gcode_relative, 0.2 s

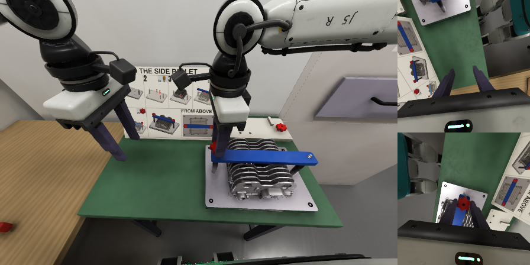R 375 -75 173, 0 0 -100, 100 1 0, 40. L 376 161 193, 0 0 -100, -97 23 0, 57. Base. Head -4 46. Camera 151 -6 460, 69 -5 -72, -7 -100 0

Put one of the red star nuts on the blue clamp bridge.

T1 G91 G1 X0.0 Y0.0 Z0.0 A0.0 B0.0 C0.0 S30.4
